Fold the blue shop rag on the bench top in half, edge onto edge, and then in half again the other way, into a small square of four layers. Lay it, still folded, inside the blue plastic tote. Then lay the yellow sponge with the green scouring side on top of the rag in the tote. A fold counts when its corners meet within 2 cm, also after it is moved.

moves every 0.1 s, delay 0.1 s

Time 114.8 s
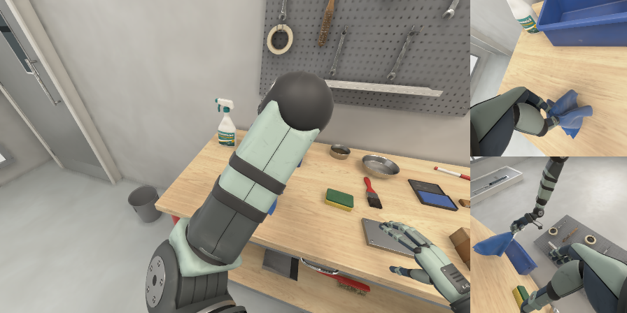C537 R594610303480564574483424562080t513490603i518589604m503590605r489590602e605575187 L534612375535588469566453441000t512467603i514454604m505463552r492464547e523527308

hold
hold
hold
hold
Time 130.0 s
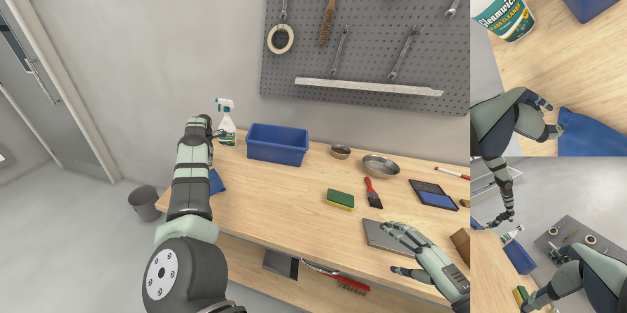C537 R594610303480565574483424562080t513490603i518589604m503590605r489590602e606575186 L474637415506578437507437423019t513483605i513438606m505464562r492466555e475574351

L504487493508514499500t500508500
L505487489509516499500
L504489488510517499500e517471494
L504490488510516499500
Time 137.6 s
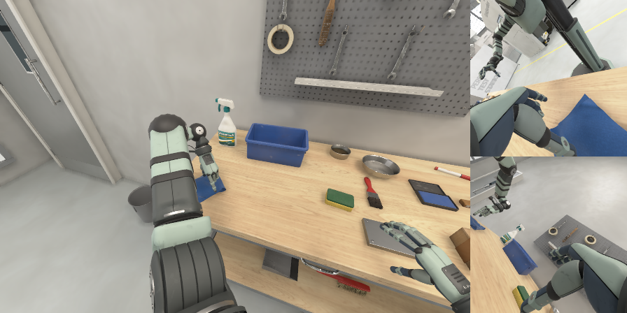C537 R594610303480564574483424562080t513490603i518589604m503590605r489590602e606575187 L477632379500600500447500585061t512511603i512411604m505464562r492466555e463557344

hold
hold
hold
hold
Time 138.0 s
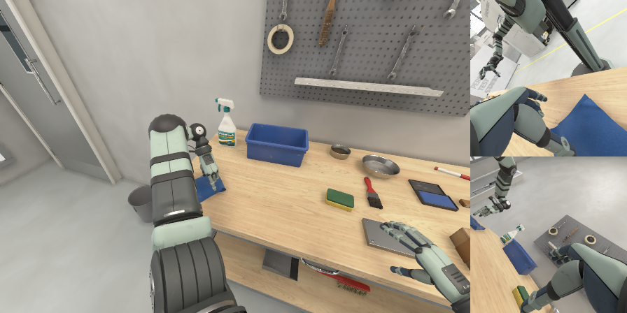C537 R594610303480564574483424562080t513490603i518589604m503590605r489590602e606575187 L477632379500600500447500585061t512511603i512411604m505464562r492466555e463557344

hold
hold
hold
hold
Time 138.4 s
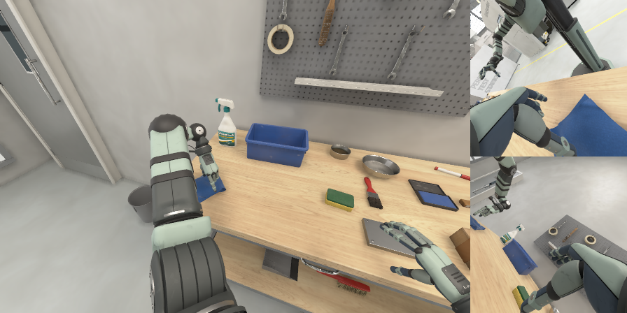C537 R594610303480564574483424562080t513490603i518589604m503590605r489590602e606575187 L477632379500600500447500585061t512511603i512411604m505464562r492466555e463557344

hold
hold
Li501500500m500500501
Li502499500m499498513r500501507
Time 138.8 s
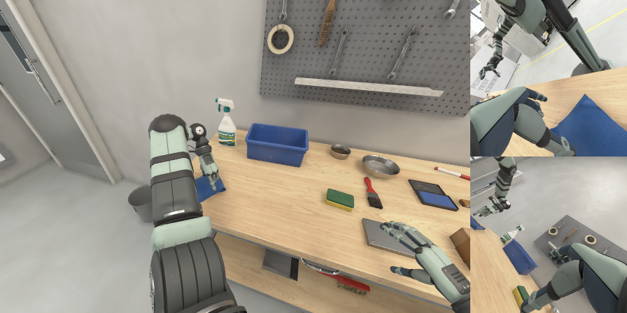C537 R594610303480564574483424562080t513490603i518589604m503590605r489590602e606575187 L477632379500600500447500585061t512511603i512411604m505464562r492466555e463557344

Li504499500m498486531r499496527
Li504500500m498460540r498470545
Lm499450530r497446539
Li502500500m500463513r496448521
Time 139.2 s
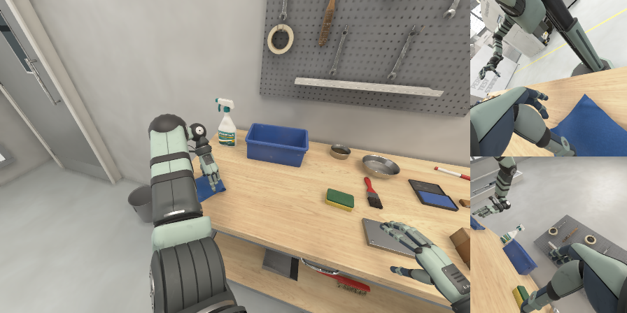C537 R594610303480564574483424562080t513490603i518589604m503590605r489590602e606575187 L477632379500600500447500585071t512511603i516411604m503443599r490456592e463557344

Lm500480501r501471504
Lm500491500r501488498
Lr501495499
hold
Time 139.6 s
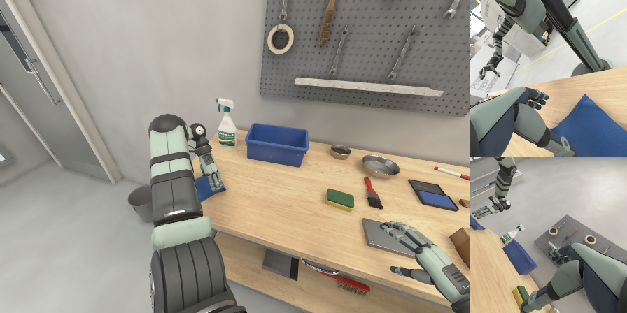C537 R594610303480564574483424562080t513490603i518589604m503590605r489590602e606575187 L477632379500600500447500585081t512511603i518411604m503412605r489413603e463557344

hold
L498503496502501501500t500491502i500508502m500504500r500504500e511493500
L496507495504502502500t500487502i500512502m500508500r500508500
L496508495504501502500t500485501i500514501m500511500r500511500
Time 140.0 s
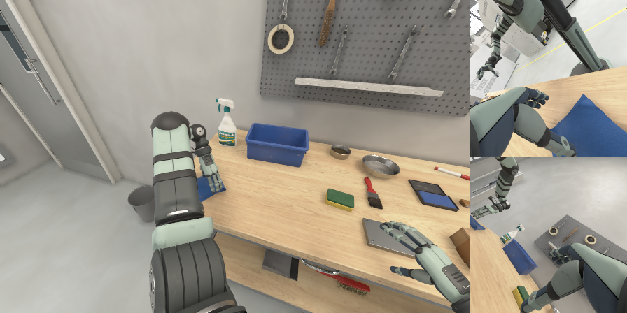C537 R594610303480564574483424562080t513490603i518589604m503590605r489590602e606575187 L476633378499600502448498585081t512508604i518414605m503412605r489413602e465556344

L497508497t500487500i500512500m500511500r500511500
L498509498501500501500t500489500i500510500m500511500r500511500
L499509498t500490500i500510500m500511500r500511500
L500508498i500504500m500512500r500512500
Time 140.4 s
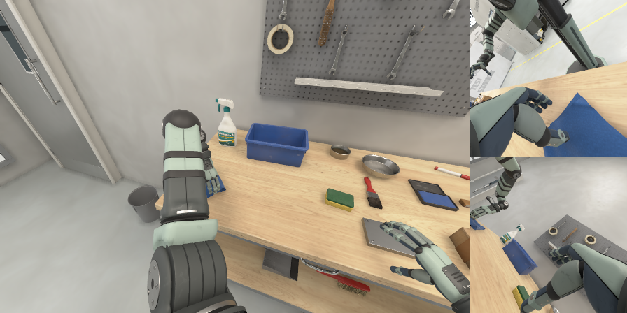C537 R594610303480564574483424562080t513490603i518589604m503590605r489590602e606575187 L475638378497600505448494585052t512492604i518430606m503426605r489426602e471555345

L500508498t500494500i500504500m500507500r500505500
L500508499i500504500m500505500r500505500
L499508499t500499500i500502500m500500499
L499509499t500495499i500505499m500502499
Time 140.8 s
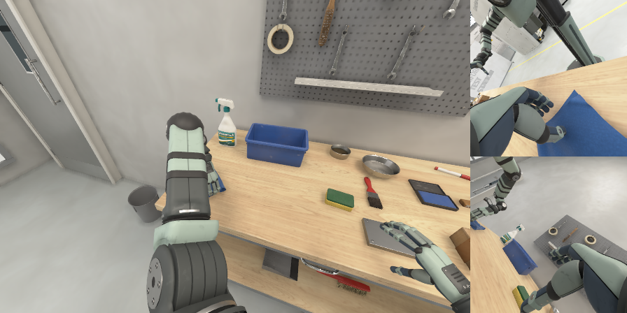C537 R594610303480564574483424562080t513490603i518589604m503590605r489590602e605575187 L475642378497600505448495585037t512485605i518436606m503435605r489435602e472557347

L500509499t500499500i500501500m500502500
L500510498t500496499i500504499r500504500
L499510498t500501500i500499500m500500501r500501500
Lm500501500
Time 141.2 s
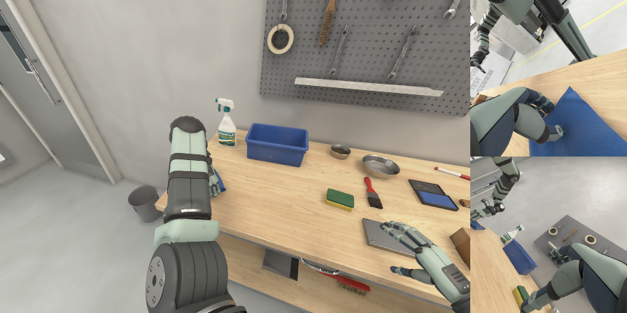C537 R594610303480564574483424562080t513490603i518589604m503590605r489590602e606575187 L476646378497600505448495585033t512483604i518438605m504437605r489438602e473560348

L499504499500500500500t500501501
L499504499i500498501r500499500
hold
Lt500499500i500499500m500501500r500502500
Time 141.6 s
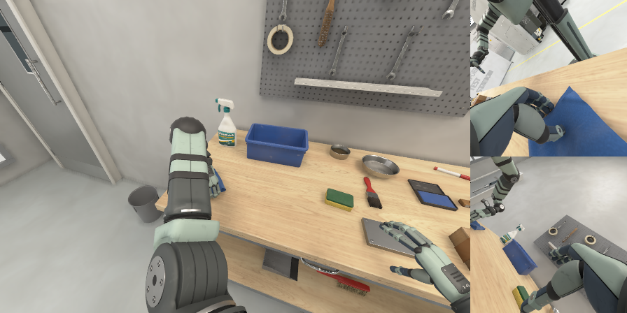C537 R594610303480564574483423562080t513490603i518589604m503590605r489590602e606575188 L476646378497600505449494586033t512484605i518439605m503437605r489437602e473561349

L498504500t500497499i500501500r500504500
L497503501t501491499i500503500m500502500r500506500
L497503502t501487497i500507499m500503499
L497503502t501486497i500509499m500503499
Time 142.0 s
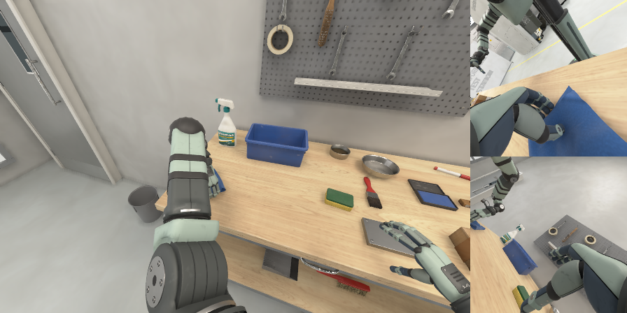C537 R594610303480564574483423562080t513490603i518589604m503590605r489590602e605575188 L475646378497600505449494586030t513480604i518438605m503439605r489442602e472561349

L497503502t501489497i500509498m500503499r500502500
L497502502t501493499m500503500r500502500
L497501502t501495499i500504499m500503500r500503500
Li500503500m500503500
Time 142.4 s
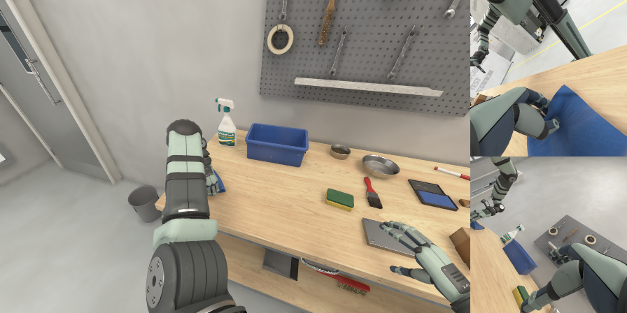C537 R594610303480564574483424562080t513490603i518589604m503590605r489590602e605575187 L474646380497600505449495586011t513468601i518447603m504442604r489444602e471562348

L498501501t500497500i500503500m500503500r500503500
L498500501i500503500
Lt500498500i500504500m500502500r500503500
Lt500497499m500503500r500503500
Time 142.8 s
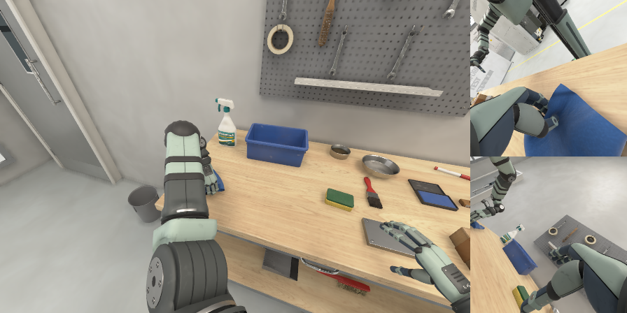C537 R594610303480564574483423562080t513490603i518589604m503590605r489590602e605575187 L474646380497600505449494586006t514465601i518448604m504445604r489447602e469563348

Li500505499
L498499499t500496499m500503500r500502500
L498492499500497500500i500505499r500502500
L500484499500493500500
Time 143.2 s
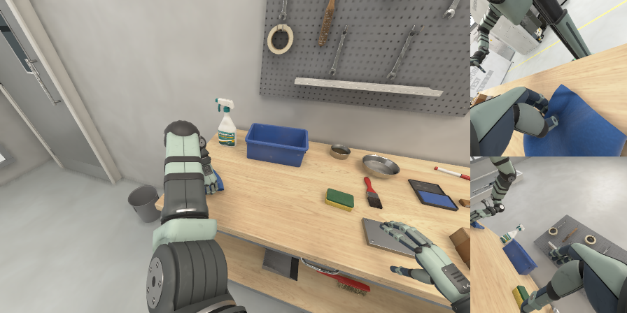C537 R594610303480564574483424562080t513490603i518589604m503590605r489590602e605575187 L474646380497600504448495585004t514465601i518450604m504448604r489449602e469563348

L507481496500490499500t500495499i499505499m500502500r500502500
L515482493500488500500r500502500
L523486491500485500500i500505498m500502499
L529490490500483500500t501494498i500506498m500503499r500502500
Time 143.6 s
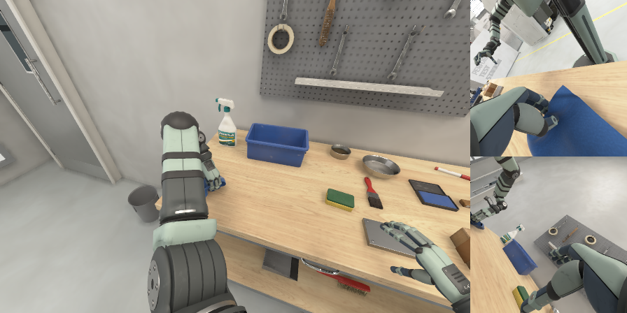C537 R594610303480564574483423562080t513490603i518589604m503590605r489590602e606575187 L479639379496600504435495576003t513465602i517450604m504449604r489452603e470556346

L530492490500483500500e518477491
L530492490500483500500
L530490491500484499500t501493498
L531488493500485499500
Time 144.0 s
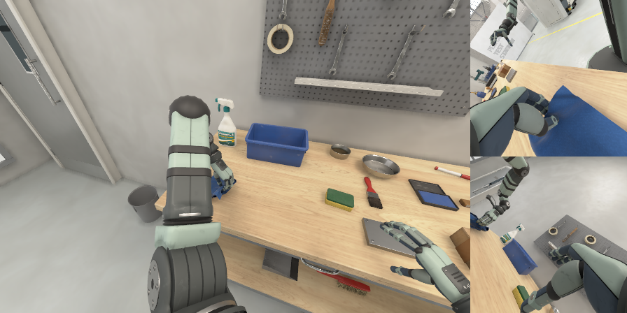C537 R594610303480564574483424562080t513490603i518589604m503590605r489590602e605575187 L492635375495600503417495556002t513465602i518451604m503451604r489453603e478546342

L532487494500487499500r500501500
L533485495500489499500i500506498
L534484497500491498500t501493497m500502500
L533483498500491498500
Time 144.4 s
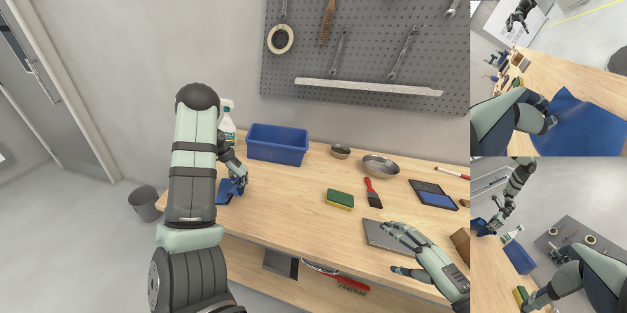C537 R594610303480564574483424562080t513490603i518589604m503590605r489590602e605575187 L507630374496600502408496539001t513465602i518451604m503451604r489454603e484538337

L532483498500491498500
L532482498500491498500i499507498r500501500
L532483499500490498500
L533483499500490499500m500502499
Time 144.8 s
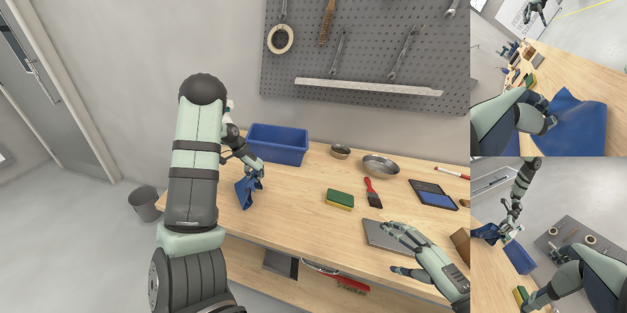C537 R594610303480564574483424562080t513490603i518589604m503590605r489590602e605575187 L521623373498600501403498526001t512465602i518451604m503451604r489454603e488533333

L533483498499491499500t502492497
L530484498500492498500
L518489499500495498500
L505496498500498499500
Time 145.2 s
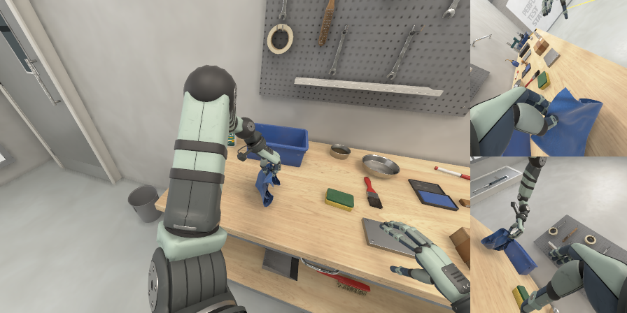C537 R594610303480564574483424562080t513490603i518589604m503590605r489590602e605575187 L535616374500600500401500513001t512465602i517452605m503452604r489455603e492529329

hold
hold
hold
hold
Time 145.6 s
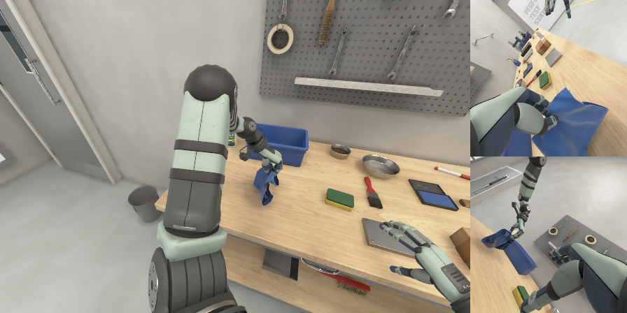C537 R594610303480564574483424562080t513490603i518589604m503590605r489590602e605575187 L535616373501600500401501512001t512465602i517452605m503452604r489455603e493528328

hold
L499499499500500501500
hold
hold
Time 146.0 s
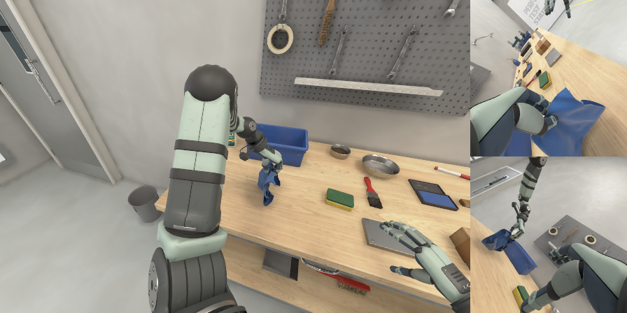C537 R594610303480564574483424562080t513490603i518589604m503590605r489590602e605575187 L535616374500600500401500512001t512465602i517452605m503452604r489455603e493528328

hold
hold
hold
hold
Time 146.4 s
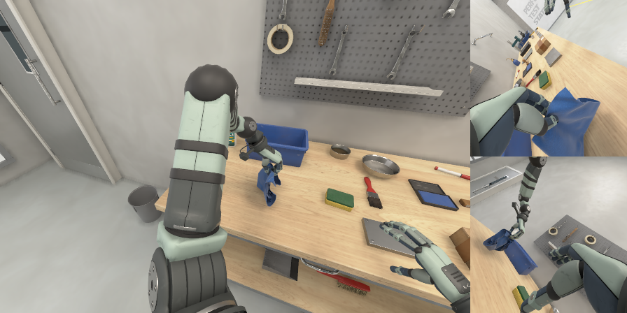C537 R594610303480564574483424562080t513490603i518589604m503590605r489590602e605575187 L535616374500600500401500512001t512465602i517452605m503452604r489455603e493528328

hold
hold
hold
L500498498
